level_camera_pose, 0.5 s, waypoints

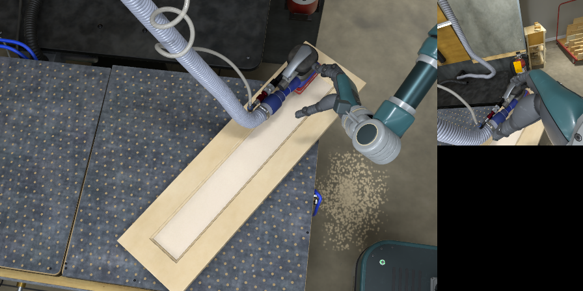R 132 1077 539, -71 62 33, 38 -5 92, 96, tips 15 -12 123, 21 106 124, 4 106 125, -13 107 122, -28 104 102. Camera 1308, -6 93 36, 100 6 0
R533769385429562533538495592096t500500500i500500500m500500500r500500500l500500500

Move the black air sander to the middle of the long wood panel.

R538776404436576512486473595096
